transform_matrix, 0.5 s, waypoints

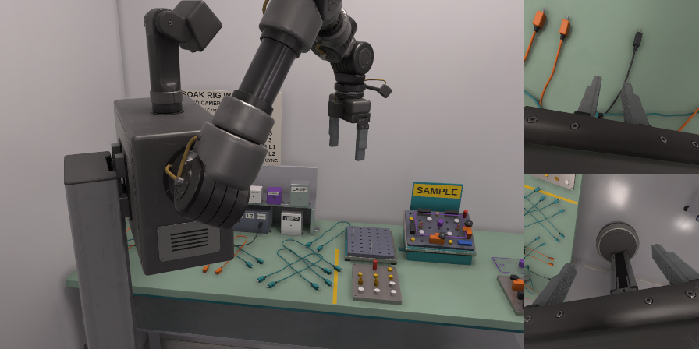R 456 -29 559, 0 0 -100, 0 -100 0, 110. L 194 620 91, -27 -41 -87, -84 55 0, 30. Base. Camera -119 -993 883, 33 88 -33, 94 -35 0
right matrix: 1.000 0.000 0.001 0.456 0.000 -1.000 0.002 -0.029 0.001 -0.002 -1.000 0.559; gripper: 0.110
left matrix: -0.478 -0.836 -0.270 0.194 -0.727 0.549 -0.413 0.620 0.494 -0.001 -0.870 0.091; gripper: 0.030
base: 0.000 0.000 0.000

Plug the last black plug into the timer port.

right matrix: 1.000 0.000 0.001 0.456 0.000 -1.000 0.001 -0.029 0.001 -0.001 -1.000 0.559
left matrix: -0.432 -0.828 -0.357 0.143 -0.635 0.561 -0.531 0.618 0.640 -0.003 -0.768 0.079
